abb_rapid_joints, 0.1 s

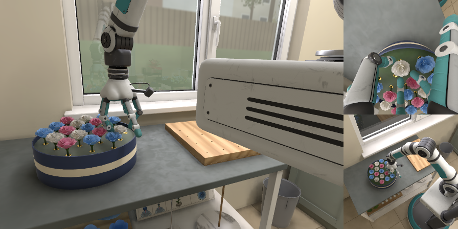R joints -14 41 104 0 34 -59, 576 131 133, 2 0 -100, 29 96 1, 49, tips 0 -32 146, 113 -37 129, 19 26 146, -19 26 147, -113 -37 129. Torso joints 767. Base. Camera 8 370 347, 76 -59 -28, -61 -79 3
MoveAbsJ [-14.3,41.0,104.0,-0.2,33.7,-58.6], vmax, fine, tool0;
g_MoveTo 48.6;
Set_thumb [0.0,-32.3,146.3];
Set_index [112.9,-36.8,129.1];
Set_middle [18.5,26.1,146.3];
Set_ring [-19.4,26.2,146.9];
Set_little [-113.1,-36.8,128.7];
Set_torso [766.6];
Set_base [0.0,0.0,0.0];

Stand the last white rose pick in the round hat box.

MoveAbsJ [-14.3,40.6,104.1,-0.2,34.0,-58.6], vmax, fine, tool0;
g_MoveTo 48.4;
Set_thumb [0.0,-32.0,146.3];
Set_index [112.9,-36.7,129.4];
Set_middle [18.5,26.3,146.3];
Set_ring [-18.7,25.5,146.9];
Set_little [-112.0,-36.7,129.3];
